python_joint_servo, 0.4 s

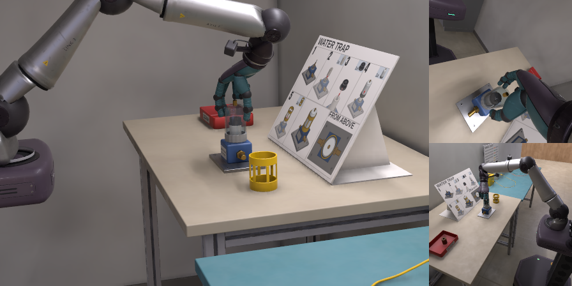R joints 9 46 -1 58 30 98 -128, 581 1 122, 0 0 -100, -46 89 0, 63, tips 15 8 124, 24 85 125, 6 86 125, -10 40 66, -21 39 59. Torso joints 598. Base. Camera 137 -1566 494, 23 94 -26, 97 -25 -3
arm.servo_j([0.150, 0.801, -0.020, 1.020, 0.526, 1.719, -2.242])
arm.gripper.move(0.063)
arm.move_thumb(0.015, 0.008, 0.124)
arm.move_index(0.024, 0.085, 0.125)
arm.move_middle(0.006, 0.086, 0.125)
arm.move_ring(-0.010, 0.040, 0.066)
arm.move_little(-0.021, 0.039, 0.059)
torso.move(0.598)
base.move(0.000, 0.000, 0.000)

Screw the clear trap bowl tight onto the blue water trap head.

arm.servo_j([0.130, 0.860, 0.008, 0.918, 0.430, 1.841, -2.376])
arm.move_index(0.024, 0.086, 0.125)
arm.move_ring(-0.010, 0.040, 0.065)
